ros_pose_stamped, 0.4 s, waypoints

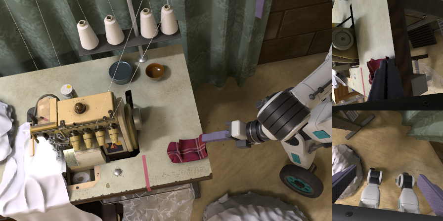R 367 64 239, 0 0 -100, 0 -100 0, 128. L 321 508 28, 74 31 -60, -44 -44 -78, 2. Camera 58 939 1174, 33 -34 -88, -81 -58 -8
right_pose: {position: {x: 0.3666, y: 0.0641, z: 0.2393}, orientation: {x: 1.000, y: 0.000, z: 0.000, w: 0.000}}
right_gripper: {position: 0.1280}
left_pose: {position: {x: 0.3206, y: 0.5077, z: 0.0282}, orientation: {x: -0.799, y: 0.402, z: -0.289, w: 0.341}}
left_gripper: {position: 0.0022}

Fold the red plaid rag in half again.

right_pose: {position: {x: 0.3670, y: 0.0635, z: 0.2392}, orientation: {x: 1.000, y: 0.000, z: 0.000, w: 0.000}}
left_pose: {position: {x: 0.3275, y: 0.5151, z: 0.0525}, orientation: {x: -0.856, y: 0.406, z: -0.243, w: 0.209}}
left_gripper: {position: 0.0002}
